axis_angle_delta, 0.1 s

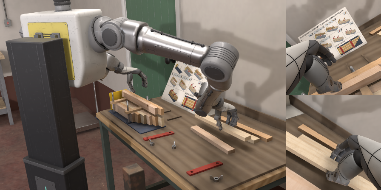R 473 -494 76, 10 7 -99, 88 -47 5, 30, tips 15 28 134, 25 74 135, 6 74 135, -12 74 131. L 544 12 187, 16 -21 -96, -86 46 -24, 54, tips 13 -15 134, 24 -85 135, 7 -85 135, -11 -86 132. Base. Camera -905 -997 716, 79 54 -31, 54 -84 -8

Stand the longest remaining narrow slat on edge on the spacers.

right position: 0.7 4.9 3.2; rotation: -0.42 -0.90 0.14 7.0; gripper: 1.6; thumb: 0.3 3.3 -1.2; index: -0.2 -2.0 -0.6; middle: 0.0 -1.0 -0.3; ring: 0.0 -0.6 -0.2
left position: 0.6 -4.1 1.8; rotation: 0.42 0.89 0.17 11.8; gripper: 5.6; thumb: 0.0 0.0 0.0; index: 0.0 -0.1 0.0; middle: 0.0 -0.1 0.0; ring: 0.0 -0.1 0.0
base: 0.0 0.0 0.0
